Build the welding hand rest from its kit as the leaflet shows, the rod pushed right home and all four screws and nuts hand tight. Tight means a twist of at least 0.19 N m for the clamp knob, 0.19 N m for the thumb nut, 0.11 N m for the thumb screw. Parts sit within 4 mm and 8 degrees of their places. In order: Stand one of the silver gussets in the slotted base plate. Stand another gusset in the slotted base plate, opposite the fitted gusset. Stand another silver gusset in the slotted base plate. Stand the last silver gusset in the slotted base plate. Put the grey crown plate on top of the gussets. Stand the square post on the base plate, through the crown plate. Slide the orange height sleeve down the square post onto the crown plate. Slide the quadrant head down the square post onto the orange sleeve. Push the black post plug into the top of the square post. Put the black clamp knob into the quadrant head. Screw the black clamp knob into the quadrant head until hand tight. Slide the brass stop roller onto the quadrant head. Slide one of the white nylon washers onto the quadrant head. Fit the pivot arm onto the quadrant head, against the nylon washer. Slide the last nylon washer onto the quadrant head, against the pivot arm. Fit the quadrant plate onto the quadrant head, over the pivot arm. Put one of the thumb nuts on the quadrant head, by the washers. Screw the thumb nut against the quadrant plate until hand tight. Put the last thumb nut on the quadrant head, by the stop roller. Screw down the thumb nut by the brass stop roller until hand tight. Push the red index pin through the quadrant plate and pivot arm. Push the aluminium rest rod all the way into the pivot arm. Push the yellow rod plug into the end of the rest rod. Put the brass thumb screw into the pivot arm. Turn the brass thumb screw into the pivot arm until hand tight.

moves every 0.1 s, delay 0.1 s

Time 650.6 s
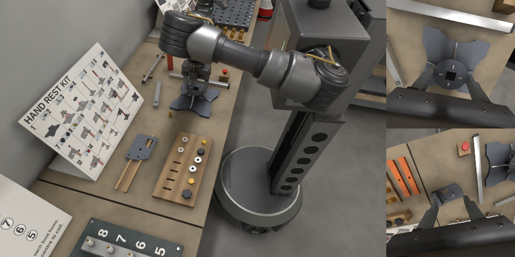C550 R511648518500600500473499404060e536565572 L502678454500600500595500468075e490583399

L500502500
L501503500
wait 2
L501503500500500500515
L501502500
L500501500
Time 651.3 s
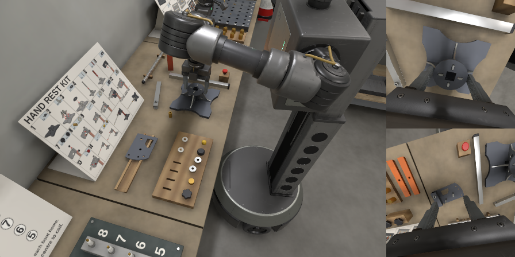C550 R511648518500600500473499404060e536565572 L502679454500600500595500468086e490584399

L500496500
L500490499
L500484499
L500481499
L500478500
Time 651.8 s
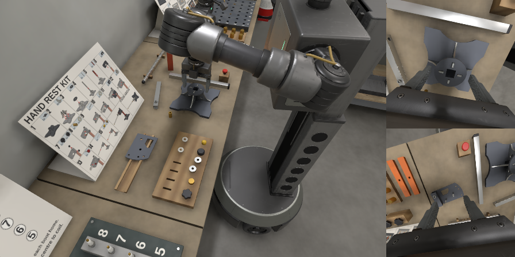C550 R511648518500600500473499404060e536565572 L502675453500600501595500469090e490582399

L500469500e505474496
L500461500
L501470499
L501487499
hold
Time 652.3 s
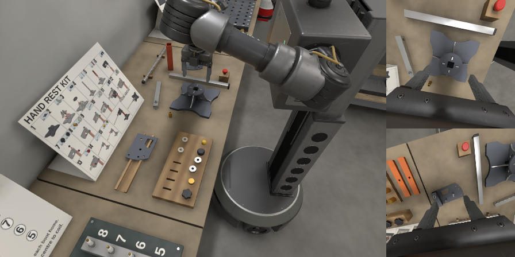C550 R511648518500600500473499404060e536565572 L502661453500600501595501469090e492571397

hold
hold
L497495489500506500460
L493490477500512500460
L490487470500516500460
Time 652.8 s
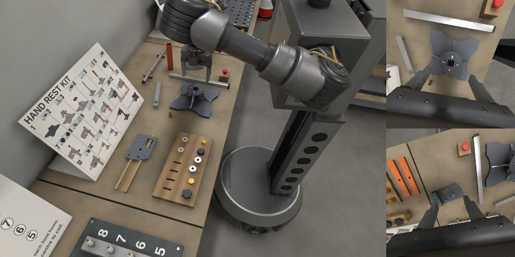C550 R511648518500600499473499404060e536565572 L501660451500600500593500464090e492570395

L489488469500516500500
L489488471500516500500
L489488471499516500500
L490488472499516500460
L489487471500516500500e505486471
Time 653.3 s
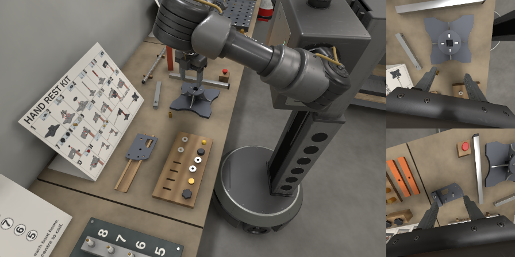C550 R511648518500600500473499404060e536565572 L496654437500600500580500440058e491565380

L489487471500516500500
L490487473500515500500
L494491482500510500500
L498496492
L500500499499501500500
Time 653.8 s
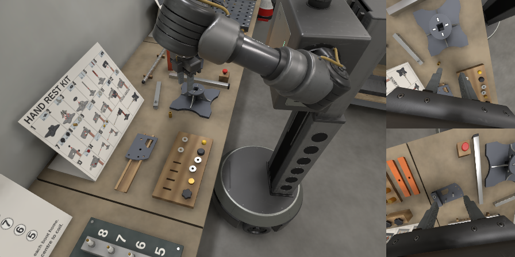C550 R511648518500600500473500404060e536565572 L492649425500600501565501424040e493559367

hold
hold
B497500498
B487500491
B473500482
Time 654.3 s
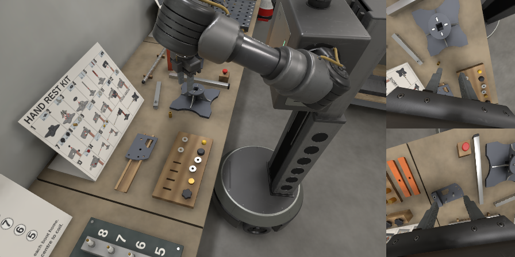C550 R511649518500600500472500404060e537565572 L492649425500600500564500423040e494559367

B460501473
R506498501 B449502465
R505498501 L505497501 B442502461
B439502461
B439502460
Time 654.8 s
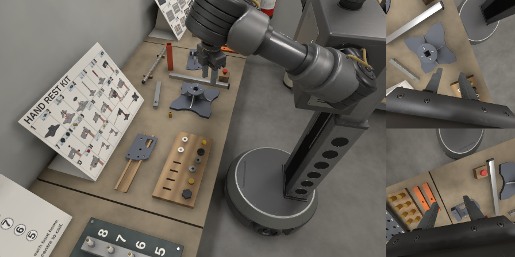C550 R547648525500600499462499408060e573565575 L517649435500600500555500417040e509559376

B443502462
B451502468
B462501476
R497501500500500499500 B475501485
L495502499
